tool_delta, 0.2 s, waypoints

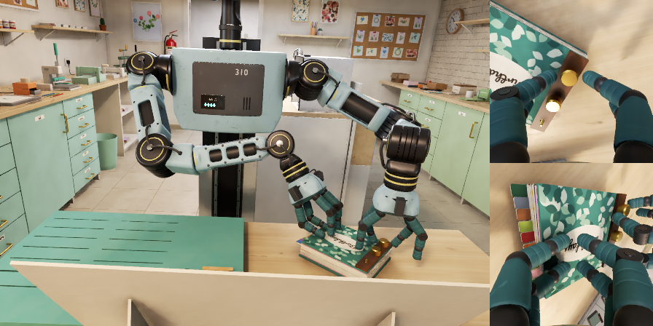R 206 387 668, 51 77 -39, 61 -64 -47, 7, tips 19 -9 129, 19 14 131, -19 14 131, -19 -9 129. L 316 384 609, 0 100 0, 97 0 -25, 27, tips 18 20 131, 19 -24 131, -19 -56 131, -19 56 131. Base. Camera 441, 1 33 94, 100 -4 0

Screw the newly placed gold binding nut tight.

R499498503500500500506t500494502i500499500m500500500r500495502 L499501500500500498501t500501500i500500500m500500500r500500500 B500500500
